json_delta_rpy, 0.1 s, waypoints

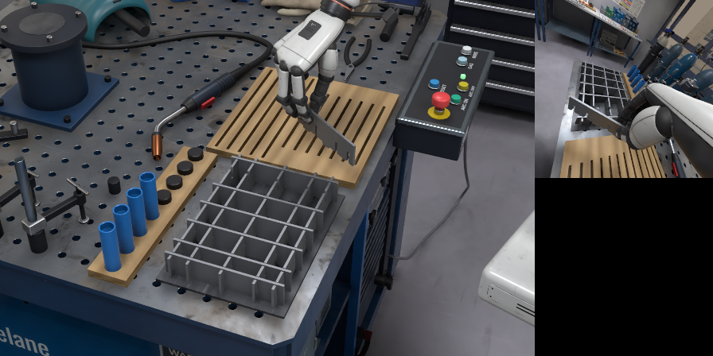R 627 106 156, -7 6 -100, 26 96 4, 0, tips 21 56 176, 33 76 178, 8 76 178, -15 61 80, -31 59 72. Base. Camera -189 1246 1129, 49 -60 -63, -78 -63 0

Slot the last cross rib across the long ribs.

{"arm": {"position": {"x": 3.9, "y": 26.9, "z": 1.0}, "rotation": {"roll": 1.2, "pitch": 1.4, "yaw": 9.5}, "thumb": {"thumb_x": 3.6, "thumb_y": 29.2, "thumb_z": -12.8}, "index": {"index_x": -3.5, "index_y": -15.9, "index_z": -6.9}, "middle": {"middle_x": -0.4, "middle_y": -14.5, "middle_z": -7.4}, "ring": {"ring_x": 0.5, "ring_y": -0.2, "ring_z": -0.5}, "little": {"little_x": 1.1, "little_y": -0.9, "little_z": 0.4}}, "base": {"forward": -0.3, "left": -0.1, "turn_left": 0.0}}
